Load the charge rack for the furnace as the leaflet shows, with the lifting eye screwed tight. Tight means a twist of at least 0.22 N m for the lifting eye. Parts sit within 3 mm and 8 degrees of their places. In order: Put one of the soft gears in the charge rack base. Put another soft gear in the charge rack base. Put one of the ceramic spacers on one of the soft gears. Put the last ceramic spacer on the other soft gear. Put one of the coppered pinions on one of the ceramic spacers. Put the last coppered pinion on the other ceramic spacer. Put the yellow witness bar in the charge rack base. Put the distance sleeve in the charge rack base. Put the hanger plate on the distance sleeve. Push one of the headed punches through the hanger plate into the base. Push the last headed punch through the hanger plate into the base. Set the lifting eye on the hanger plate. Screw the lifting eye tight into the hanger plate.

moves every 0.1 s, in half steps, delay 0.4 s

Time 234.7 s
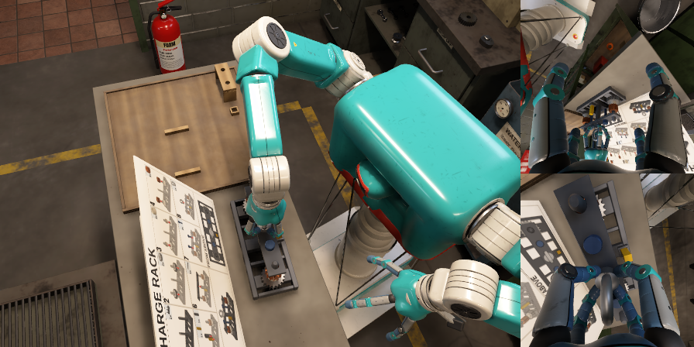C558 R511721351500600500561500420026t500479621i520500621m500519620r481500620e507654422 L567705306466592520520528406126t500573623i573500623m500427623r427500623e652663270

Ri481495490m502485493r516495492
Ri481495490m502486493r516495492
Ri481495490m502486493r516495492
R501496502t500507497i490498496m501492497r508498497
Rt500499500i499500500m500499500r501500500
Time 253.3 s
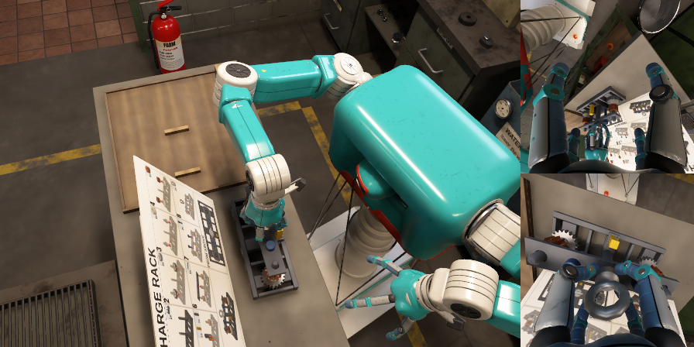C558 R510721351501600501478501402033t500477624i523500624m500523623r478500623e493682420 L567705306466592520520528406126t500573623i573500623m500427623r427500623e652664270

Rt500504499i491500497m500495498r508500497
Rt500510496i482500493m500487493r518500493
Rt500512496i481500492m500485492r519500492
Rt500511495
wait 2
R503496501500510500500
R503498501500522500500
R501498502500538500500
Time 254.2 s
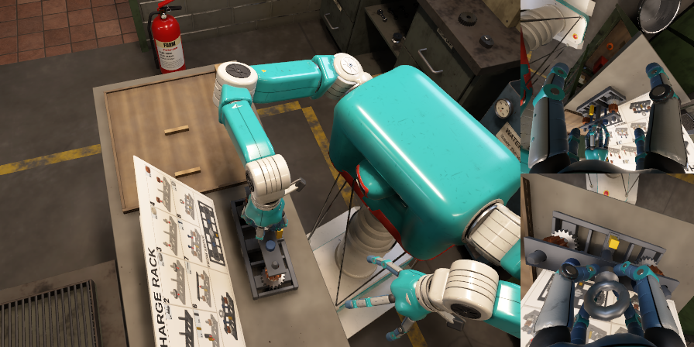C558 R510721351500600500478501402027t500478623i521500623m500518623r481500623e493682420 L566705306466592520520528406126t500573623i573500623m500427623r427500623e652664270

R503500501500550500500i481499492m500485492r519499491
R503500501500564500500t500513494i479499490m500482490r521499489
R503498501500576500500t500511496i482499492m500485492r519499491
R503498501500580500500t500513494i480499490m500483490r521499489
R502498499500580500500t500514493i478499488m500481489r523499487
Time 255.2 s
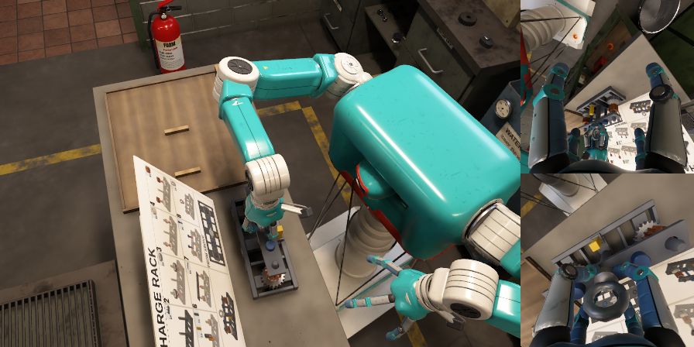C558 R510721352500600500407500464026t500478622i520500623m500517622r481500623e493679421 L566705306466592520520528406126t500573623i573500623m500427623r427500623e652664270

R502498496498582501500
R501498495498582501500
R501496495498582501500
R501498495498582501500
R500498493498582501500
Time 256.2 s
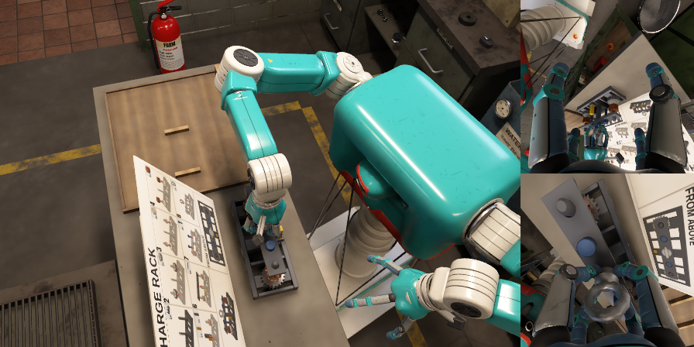C558 R511721352500600500451500587026t500479622i520500623m500518623r481500623e495674422 L567705307466592520520528406126t500573623i573500623m500427623r427500623e652664270

R497498495498582501500
R497498495500582500500
R497498495500582500500
R495498496498582501500
R495498496498582501500
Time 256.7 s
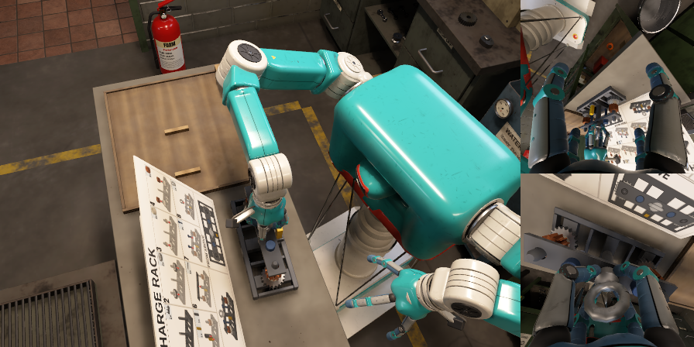C558 R511721352500600500523500597026t500479622i520500623m500518623r481500623e496670423 L567705307466592520520528406126t500573623i573500623m500427623r427500623e652664270

R495498496500582500500
R495498496501582502500
R494500497501582502500
R495498499498582501500
R495498499498582501500
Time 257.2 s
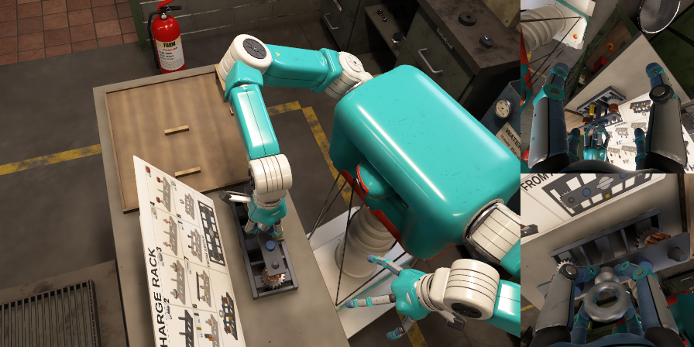C558 R511721352500600500587500549026t500479622i520500623m500518623r481500623e498666423 L567705306465592520519528406126t500573623i573500623m500427623r427500623e652664270

R495500499500582500500
R496500500501584502500
R496498500501580502500
R496498500500570500500
R497500502500558500500
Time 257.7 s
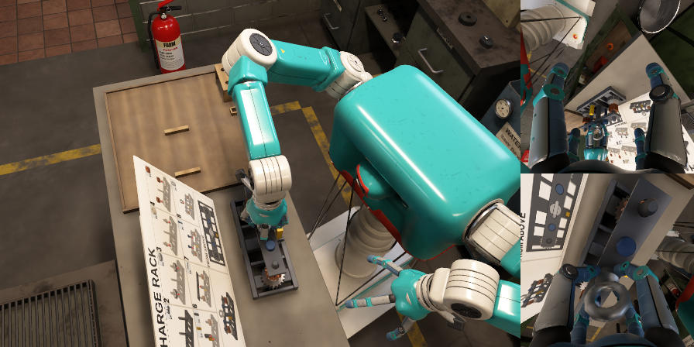C558 R511721351500600500597500477026t500479622i521500623m500518623r482500623e501662423 L567705306466592520519528406126t500573623i573500623m500427623r427500623e652664270

R497500502500544500500
R498500501500534500500
R498498501500522500500
R498498501501514502500
hold
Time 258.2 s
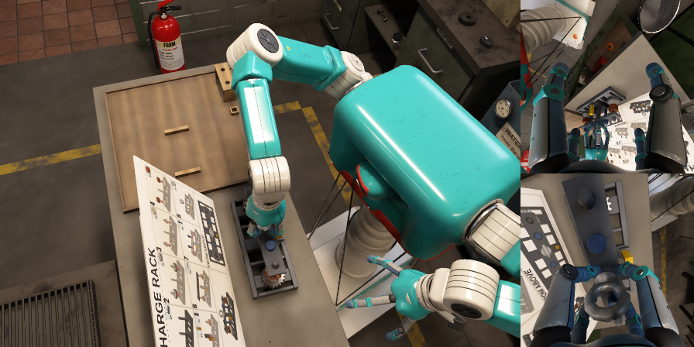C558 R511721351500600500570500429026t500479622i521500623m500518623r482500623e503659423 L567705306466592520520528406126t500573623i573500623m500427623r427500623e652664270

hold
Rt500511495i482500492m499483491r518500491
R498496501t500504499i494500498m500494498r507500498
R497490502t500499500i501500500m500501500r499500500
R498484501500498500500
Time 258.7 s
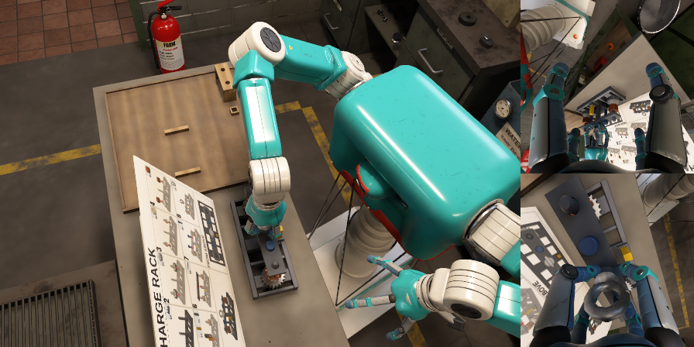C558 R511721351500600501558500419026t500478622i521500623m500518623r482500623e504657422 L567705306466592520520528406126t500573623i573500623m500427623r427500623e652664270

R498480501500486500500t500499499i501500499m500501499r499500499
R501478502498472501500t500497499i501500499m500502499r497500499
R501486502498454501500t500492500i507500499m500510499r489500500
R501494502500438500500t500483501i516500499m500519500r481500500
R503498501500418500500t500487501i515500500r483500500
R503498501500402500500
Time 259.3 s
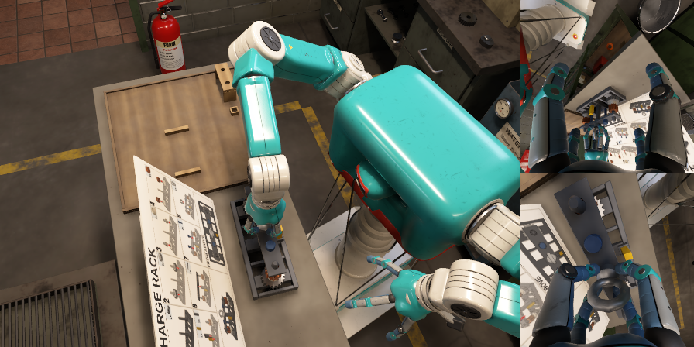C558 R510718351500600500566500425031t500476622i524500623m500521623r480500623e504657423 L567705306466592520520528406126t500573623i573500623m500427623r427500623e652664270

R501496502500396500500t500497500m500505500
R500496500500394500500
R500496500500394500500
R503496501500394500500
R503496501500394500500
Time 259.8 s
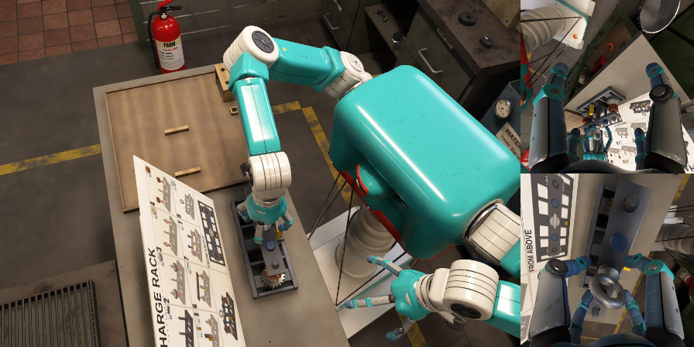C558 R510718351500600500599500483064t500461623i539500623m500538623r462500623e502661423 L567705306466592520520528406126t500573623i573500623m500427623r427500623e652664270

R501498502500394500500
R501498502500394500500e493514500
R501496502498394501500
R503496501498394501500
R501498502500394500500
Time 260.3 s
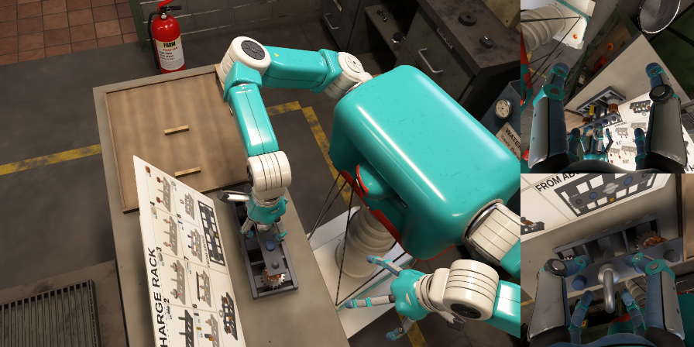C558 R510718351500600500562500579066t500460623i540500623m500539623r461500623e497669422 L567705306466592520520528406126t500573623i573500623m500427623r427500623e652664270

R500498500500394500500
R500496500500394500500
R501496502500394500500
R501496502500394500500
R503496501500394500500
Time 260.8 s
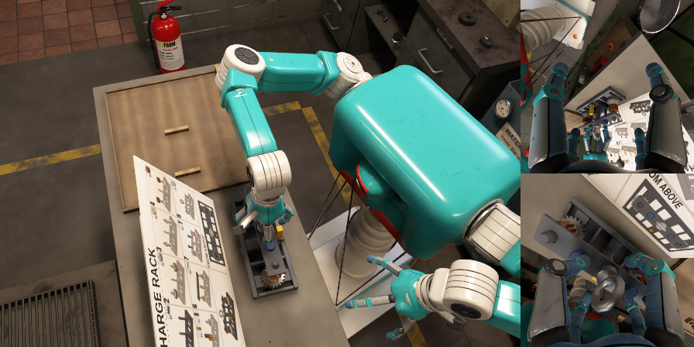C558 R510718351500600500469500595066t500460623i540500623m500539623r460500623e495673422 L566705306466592520520528406126t500573623i573500623m500427623r427500623e652664270

R503496501498394501500
R501498502500394500500
R501498502500394500500e498510497
R502496499500394500500
R503496501500394500500e500498500
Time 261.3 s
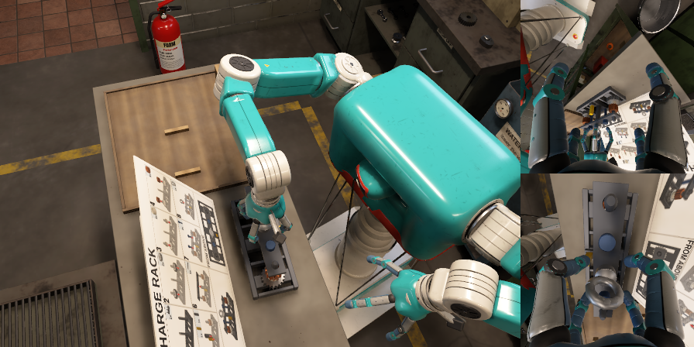C558 R510718351500600500404500527066t500460623i540500623m500539623r460500623e494679420 L566705306466592520520528406126t500573623i573500623m500427623r427500623e652664270

R501498502500392500500e501494502
R501496502500396500500
R501498502500410500500
R503498501500428500500t500504500i496500500m500496500r504500500
R503502501500446500500i494500499m500494499r506500499
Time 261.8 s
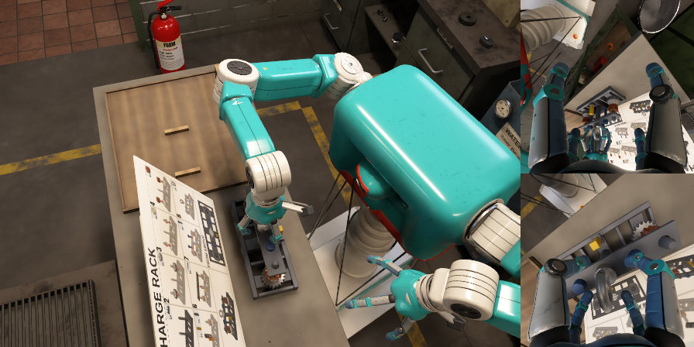C558 R510718351501600500418501443066t500460623i540500623m500539623r460500623e493680420 L566705306466592520520528406126t500573623i573500623m500427623r427500623e652663270

R502508499500462500500t500503500i497500500m500497500r503500500
R502512499500480500500t500505500i495500500m500496500r504500500
R502510499t500505500m500497501r504500501
R503504501t500505500i496500500m500496500
R501500502t500505500i496500500m500496500r504500500
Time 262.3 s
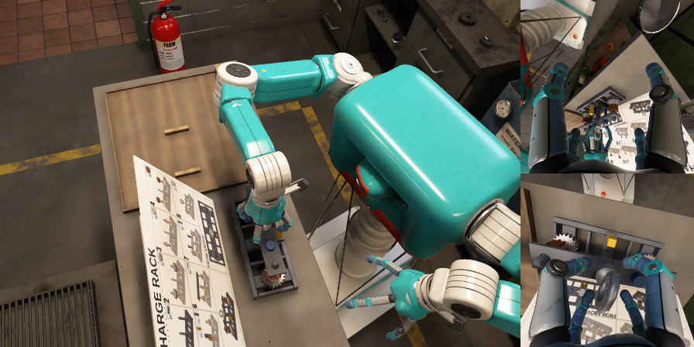C558 R510719351501600500473501404059t500463623i536500623m500536622r464500623e493682419 L567705306466592520520528406126t500573623i573500623m500427623r427500623e652663270

Rt500501500i498500500m500498500
Rt500506498i490500498m500490498r510500497
Rt500502500i498500500m500498500r503500500
Rt500507498i491500497m500491497r510500497
Rt500498501i502500501m500502501r497500501
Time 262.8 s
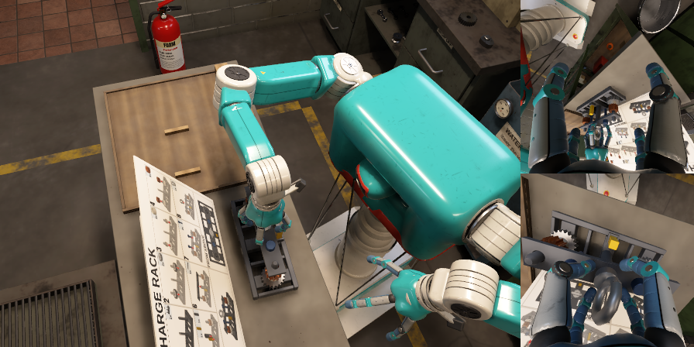C558 R510722351501600501479501402048t500470623i531500623m500531623r469500623e492684419 L566705306466592520520528406126t500573623i573500623m500427623r427500623e652663270

Ri503500501r497500501
Rt500497501i504500502r497500502
R502494503t500503499i496500499m500496499r505500499
R502492503t500503500i498500500m500498500r502500500
Rt500504500i496500500m500496500r504500500
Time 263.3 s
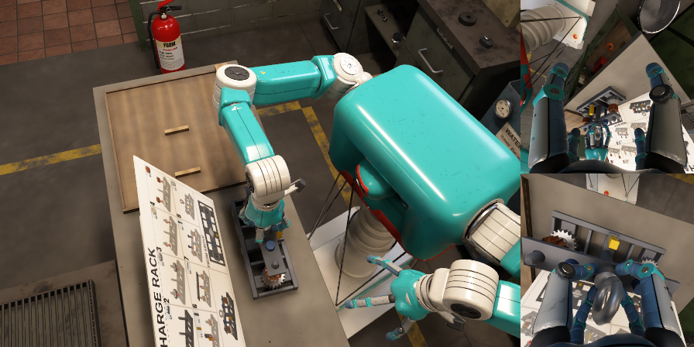C558 R510722351501600501478501402040t500473623i526500622m500526622r474500622e492684419 L566705306466592520520528406126t500573623i573500623m500427623r427500623e652663270

Rt500503501i497500501m500497501r503500501
Rt500504501m500497501
Rt500504500i496500500m500496500r504500500
Rt500503500i495500500m500495500r505500500
Rt500500499i499500500m500495500r505500500
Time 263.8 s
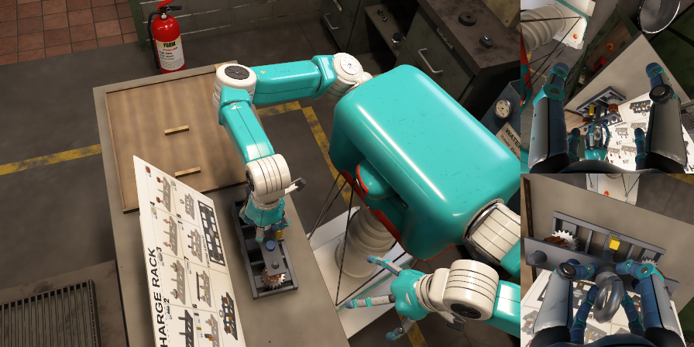C558 R510721351501600500478501402036t500476623i525500623m500525623r476500623e492684420 L566705306466592520520528406126t500573623i573500623m500427623r427500623e652663270

Rt500499500m500495500r501500500
Rt500505498i493500497m500495497r506500497
Rt500512496i485500494m500488494r513500494
Rt500517493i478500489m500481489r521500489
Ri478500489m500480490r521500489
Rt500515493
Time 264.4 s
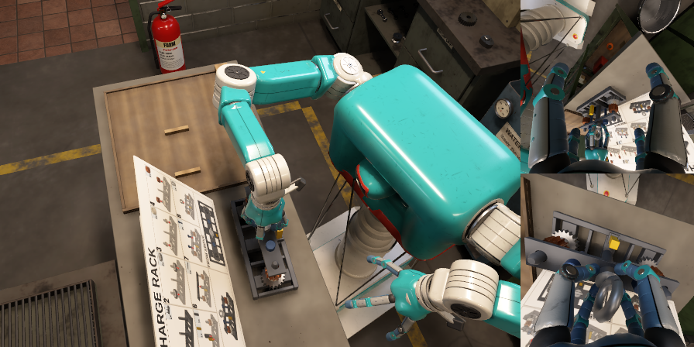C558 R510721351501600501478501402027t500479623i521500623m500519623r481500623e492684419 L566705306466592520520528406126t500573623i573500623m500427623r427500623e652663270

Rm500481490
R501496502498508501500
R501498502498518501500
R501498502500528500500
R503500501500534500500
R503500501500542500500
R503498501500546500500
R502498499500548500500
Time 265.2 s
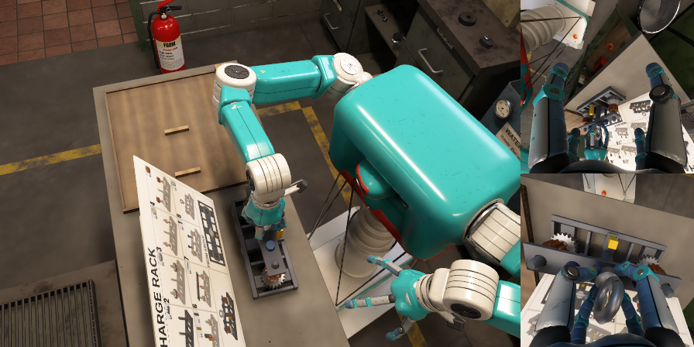C558 R510721351500600500470500405026t500479623i521500623m500519623r481500623e492684420 L567705306466592520520528406126t500573623i573500623m500427623r427500623e652663270

R502498499500548500500
R502498499500548500500
R502498499500548500500
R502498499500550500500
R502500499498550501500
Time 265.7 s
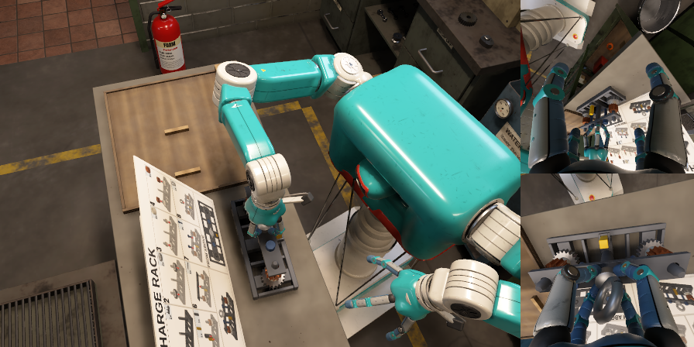C558 R510721352500600500435500424026t500479623i520500623m500519623r481500623e492682420 L566705306466592520520528406126t500573623i573500623m500427623r427500623e652663270

R502498499498548501500
R502498499500548500500
R502498499500548500500
R502498499500550500500
R502498499500550500500
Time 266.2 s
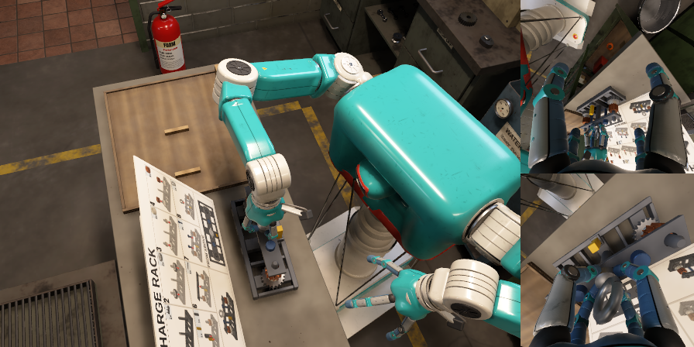C558 R510721352500600500408500460026t500479623i520500623m500519623r481500623e493681421 L567705306466592520520528406126t500573623i573500623m500427623r427500623e652663270

R501498497500548500500
R501498497498548501500
R501500497498550501500
R501498497500550500500i480499490r521499489
R501498497500548500500i480499490r521499489
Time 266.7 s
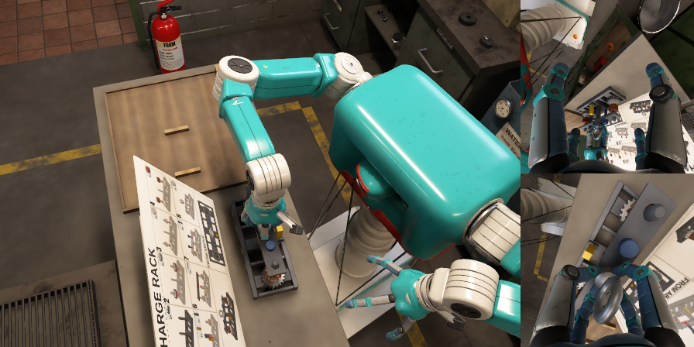C558 R510721352501600500400501508026t500479623i520500623m500519623r481500623e493679421 L567705306466592520520528406126t500573623i573500623m500427623r427500623e652663270

R501498497500548500500i479499490r521499489
R501498497498548501500i480499490r521499489
R501500497498548501500i479499490r521499489
R501498497500548500500i480499490r521499489
R499498498500550500500i480499490r521499489
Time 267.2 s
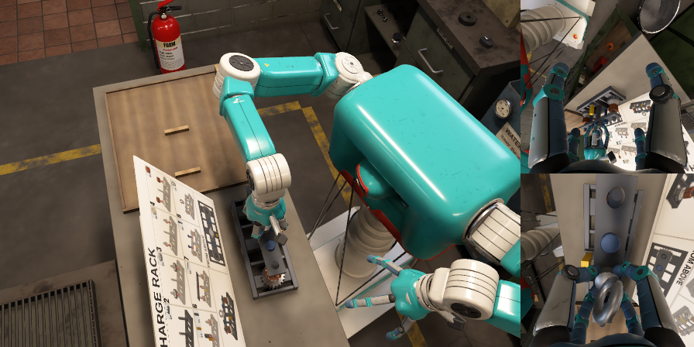C558 R511721352501600500414500551026t500480623i520500623m500519623r481500623e494677421 L567705306466592520520528406126t500573623i573500623m500427623r427500623e652663270

R499498498500550500500i480499490r521499489
R499498498500550500500i480499490r521499489
R498498497500548500500i479499490r521499489
R498500497499548503500i479499490r521499489
R499498498499550503500i480499490r521499489
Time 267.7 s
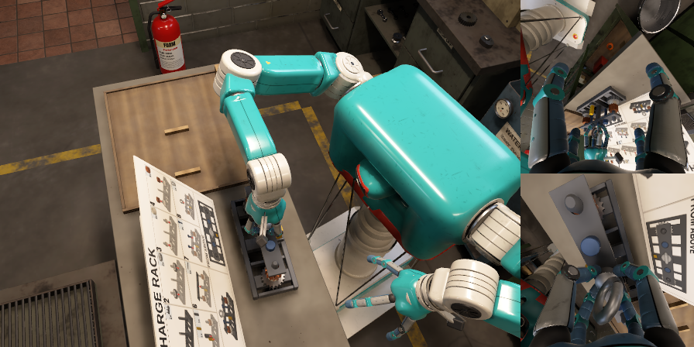C558 R511721352500600500441500581026t500480623i520500623m500519623r481500623e494676422 L567705306466592520520528406126t500573623i573500623m500427623r427500623e652663270

R498498497500550500500i480499490r521499489
R498498497500550500500i479498490r521499489
R499500498500548500500i480498490r521499489
R497500499500548500500i480498490r521499489
R496498498500550500500i479498490r521499489
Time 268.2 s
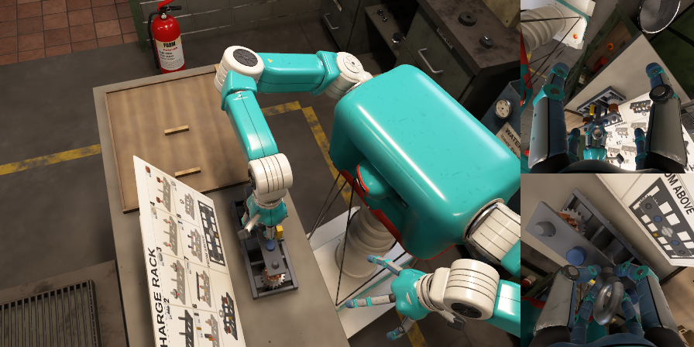C558 R511721352500600500482500598026t500480623i520500623m500519623r481500623e495674422 L567705306466592520520528406126t500573623i573500623m500427623r427500623e652663270

R497498499498550501500i479498490r521498489
R497498499498550501500i480498490r521498489
R497500499500550500500i479498490r521498489
R497500499500548500500i479498490r521498489
R497498499501548502500i479498490r521498489
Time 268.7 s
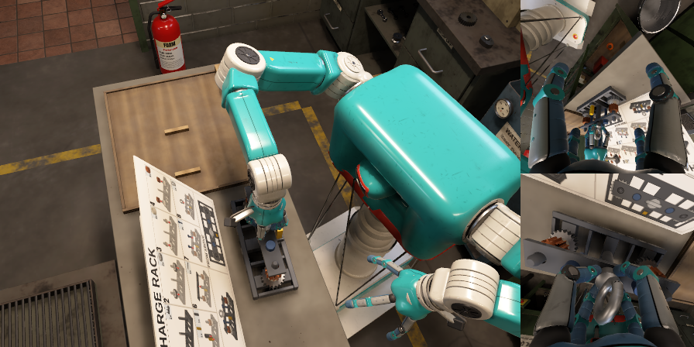C558 R511721352500600500531500595026t500480623i520500623m500519623r481500623e496671423 L567705306466592520520528406126t500573623i573500623m500427623r427500623e652663270

R497498499501550502500i479498490r521498489
R497500499500550500500i479498490r521498489
R497498499500548500500i479498490r521498489
R497498499500548500500i479498490r521498489
R497500499500550500500i479498489m500480489r521498488
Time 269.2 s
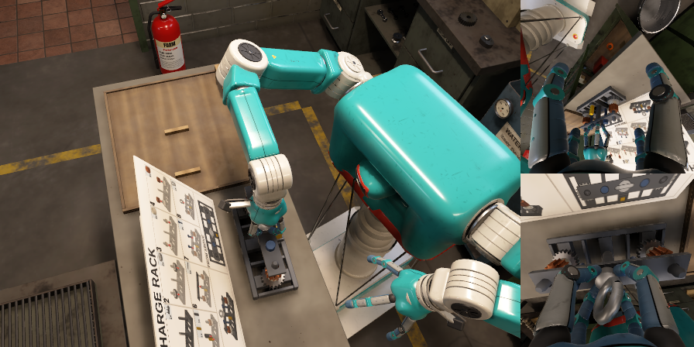C558 R511722352499600500569500572026t500480623i520500623m500519623r481500623e497669423 L567705306466592520520528406126t500573623i573500623m500427623r427500623e652663270

R497500499500550500500i479498489r521498488
R497498499500550500500i479498490r521498489
R498498501500550500500i479498490r521498489
R498500501500548500500i479498490r521498489
R498500501500548500500i479498490r521498489
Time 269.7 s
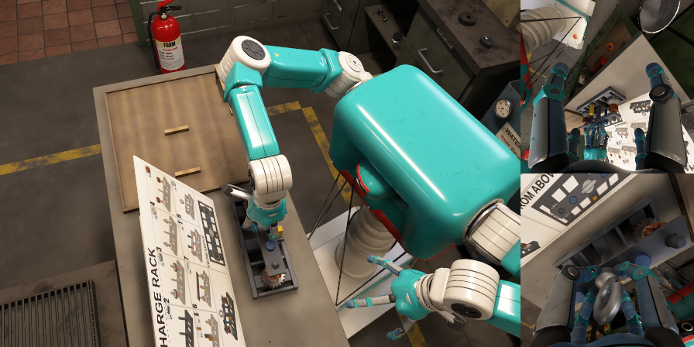C558 R511722352500600500594500535026t500480623i520500623m500519623r481500623e498667423 L567705306466592520520528406126t500573623i573500623m500427623r427500623e652663270

R498498501500550500500i479498490r521498489
R498498501500548500500i479498490r521498489
R498500501500548500500i479498490r521498489
R498500501500548500500i479498490r521498489
R498498501500550500500i479498490r521498489
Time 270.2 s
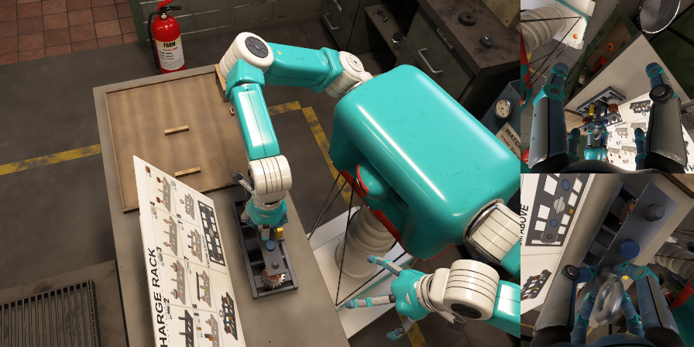C558 R511722351500600500600500491026t500480623i521500623m500519623r481500623e499664423 L567705306466592520520528406126t500573623i573500623m500427623r427500623e652663270

R498498501500550500500i479498490r521498489
R498498501500548500500i479498490r521498489
R499500503500548500500i479498489r521498489
R499500503500542500500i479498489r521498489
R499498503500534500500i479498489r521498489
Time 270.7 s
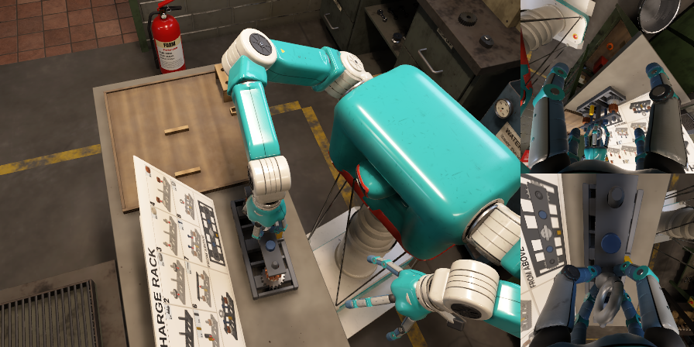C558 R511722351500600500586500448026t500480623i521500623m500519623r482500623e501662423 L567705306466592520520528406126t500573623i573500623m500427623r427500623e652663270

R499498503501526502500i479498490r521498489
R499500503500516500500i479498490r521498489
R499500503500508500500i479498490r521498489
Ri479498490r521498489
Ri479498490r521498489
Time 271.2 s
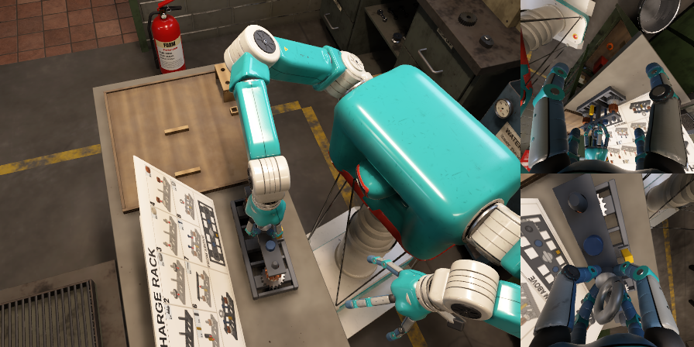C558 R511722351500600500563500422026t500480623i521500623m500519623r481500623e502660423 L567705306466592520520528406126t500573623i573500623m500427623r427500623e652663270

Ri479498490r521498489
R501498502t500511495i484499493m500485493r516499492
Rt500504499i494500498m500495498r506500498
R501496502t500499500i501500500m500501500r499500500
R499492503t500498500i502500500m500502500r498500500
R499486503500498500500t500500499i499500500m500499500r501500500
R501480502500486500500t500499500i500500499m500500499r500500499
R501480502500472500500t500494500i505500500m500505500r493500500
R500486500500454500500t500485500i516500499m500516499r483500499
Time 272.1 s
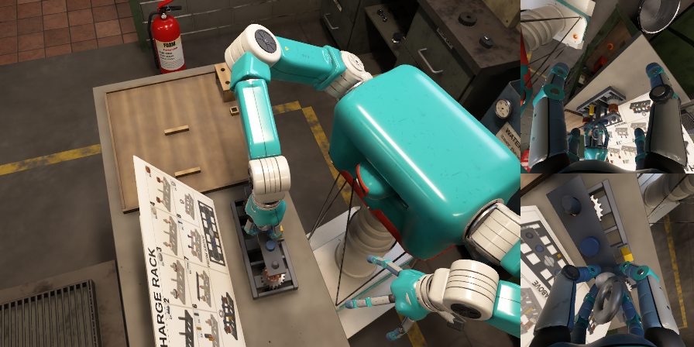C558 R511722351500600500560500420028t500479623i522500623m500520623r480500623e503659423 L567705306466592520520528406126t500573623i573500623m500427623r427500623e652663270

R500494500500438500500t500484500i517500500m500519500r481500500
R501498502500418500500m500514500r486500500
R503496501500402500500i506500500m500507500r493500500
R501496502500396500500m500502500
R500496500500396500500
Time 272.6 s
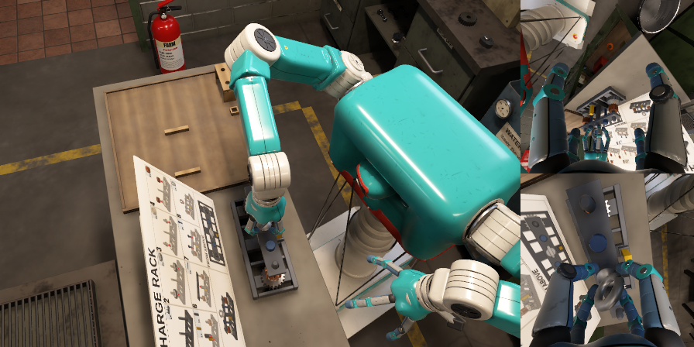C558 R510718352500600500578500438048t500469623i531500623m500530623r470500623e502661423 L567705306466592520520528406126t500573623i573500623m500427623r427500623e652663270

R500496500500394500500
R503498501500394500500
R503498501498394501500
R503496501500394500500
R503496501500392500500
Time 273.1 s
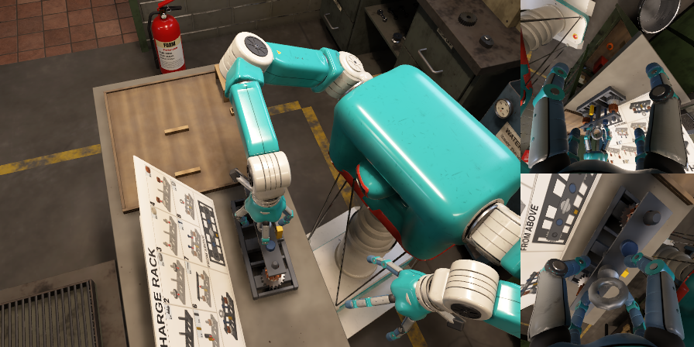C558 R510718352500600500597500523066t500461623i539500623m500539623r460500623e498667423 L566705306466592520520528406126t500573623i573500623m500427623r427500623e652663270

R502498499500394500500e495514499
R501498502500394500500
R501494502500394500500
R501496502500394500500
R503498501500394500500
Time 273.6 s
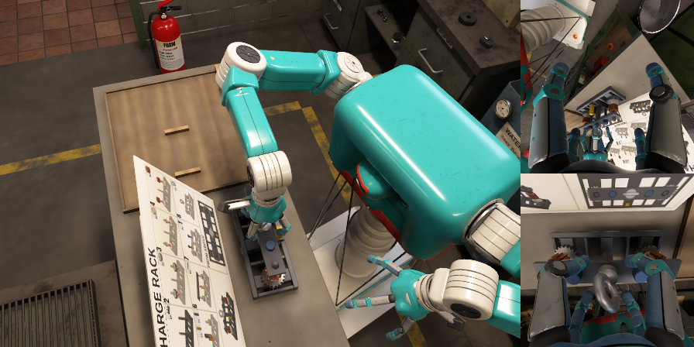C558 R510718351500600500544500590066t500461623i539500623m500539623r460500623e496671422 L566705306466592520520528406126t500573623i573500623m500427623r427500623e652663270

R502498499500394500500
R500498500500394500500t500499500
R500496500500394500500
R501496502500394500500
R501496502500394500500
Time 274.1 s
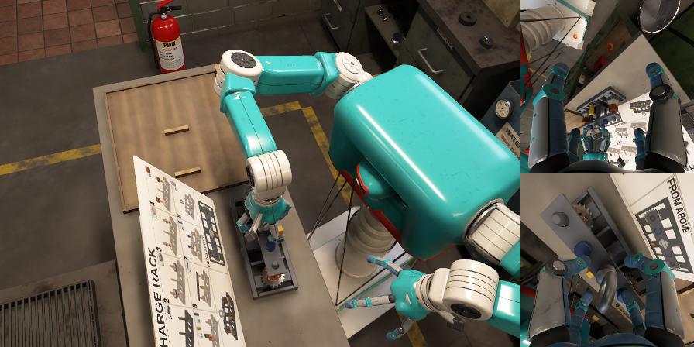C558 R510718351500600500450500587065t500461623i539500623m500539623r460500623e494676421 L566705306466592520520528406126t500573623i573500623m500427623r427500623e652664270

R501498502500394500500e499506498
R503496501500394500500e503490501
R503496501500394500500
R501496502500394500500
R501498502500396500500e499506498
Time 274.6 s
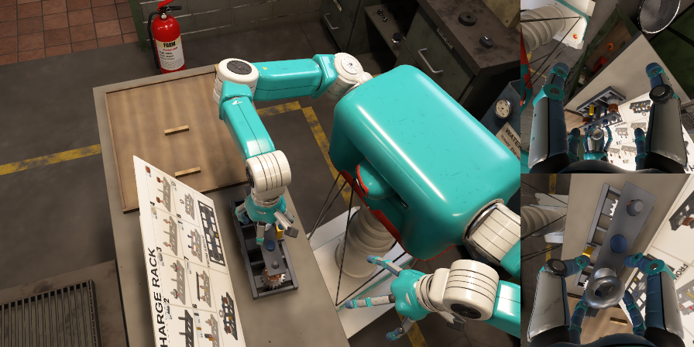C558 R510719351500600500400500496066t500460623i539500623m500539623r460500623e493681420 L566705306466592520520528406126t500573623i573500623m500427623r427500623e652664270

R500494500500410500500e504486502
R503496501500428500500t500504500i496500500m500496500r504500500
R503502501500446500500t500503500
R501510502500462500500t500507499i489500498m500489498r511500498
R501508502500480500500t500505500i495500500m500495500r505500500
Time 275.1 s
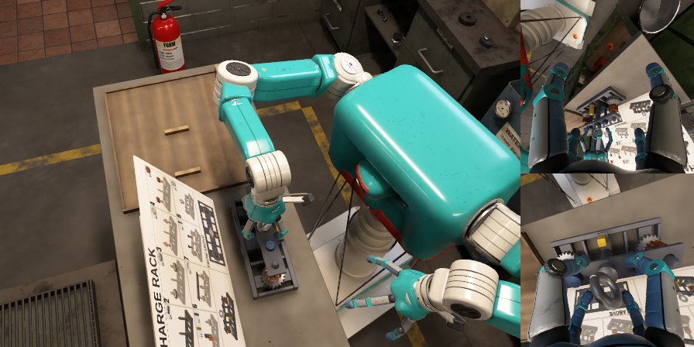C558 R510719351501600500439500421066t500460623i539500623m500539623r460500623e493681420 L566705306466592520520528406126t500573623i573500623m500427623r427500623e652664270

R503506501t500505500i496500500m500496500r504500500
R503504501t500504501i497500501m500497501r503500501
Rt500502500i499500500m500499500r501500500
R501498502t500504499i493500499m500494499r506500499
Rt500502500i498500500m500498500r502500500
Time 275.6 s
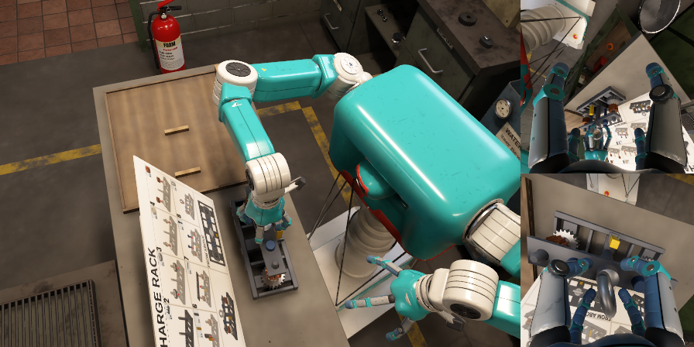C558 R510721351500600500480500402052t500467623i532500622m500532622r468500622e493682420 L566705306466592520520528406126t500573623i573500623m500427623r427500623e652663270

Rt500505499i494500499m500494499r506500499
Rt500499501i501500501m500501501r499500501
Rt500499501r499500501
hold
Rt500501500i499500500m500499500r501500500
